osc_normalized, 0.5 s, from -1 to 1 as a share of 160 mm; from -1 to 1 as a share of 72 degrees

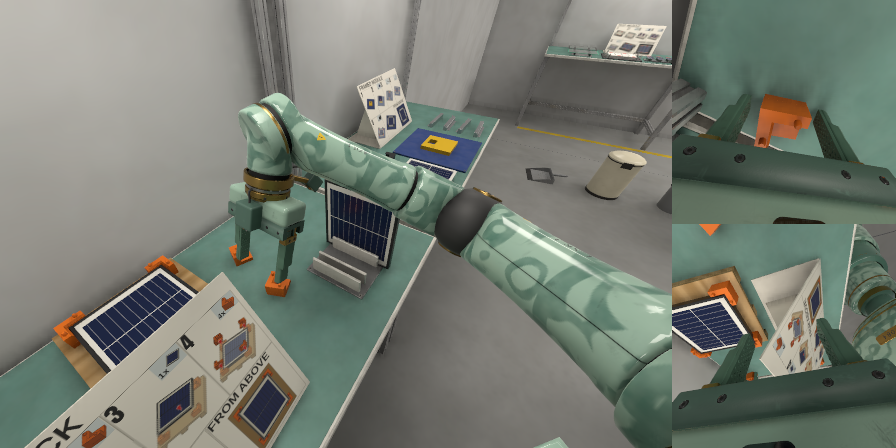R 433 18 273, -22 26 -94, -75 -66 -1, 76. L 280 680 20, 0 -1 -100, -47 -88 0, 76. Base. Camera 119 -22 616, 72 -20 -66, -26 -96 0

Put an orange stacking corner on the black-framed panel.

[0.000, 0.000, 0.000, 0.000, 0.000, 0.000, -0.38, -0.001, -0.001, -0.004, -0.001, 0.002, -0.001, 0.28, 0.000, 0.000, 0.000]
